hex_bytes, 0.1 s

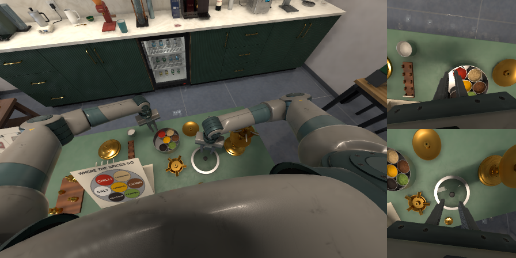R 76 696 257, 0 100 0, 98 0 -21, 44. L -266 763 436, 0 100 0, 89 0 46, 17. Base. Head -12 60. Camera 865, 0 87 50, 100 0 0

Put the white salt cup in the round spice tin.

800800800800800800A7F88673D809800800800DE3800800800800800
